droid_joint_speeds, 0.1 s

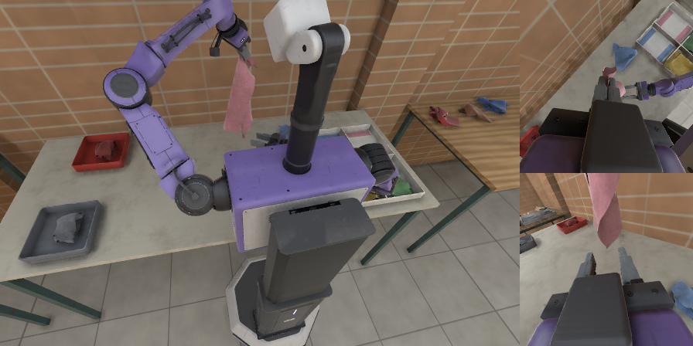R joints 13 43 134 128 -164 -24 36, 468 -2 963, 66 74 -14, 74 -67 0, 44. L joints 132 30 83 82 -36 -86 20, 549 28 1295, 40 -43 -81, -84 -52 -14, 6. Torso joints 754. Base. Camera -306 190 1667, 63 -17 -76, -23 -97 3

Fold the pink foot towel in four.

[0.00, 0.00, 0.00, 0.00, 0.00, 0.00, 0.00, 0.53, 0.00, 0.00, 0.00, 0.00, 0.00, 0.00, 0.00, 0.98, 0.000, 0.000, 0.000, 0.00]
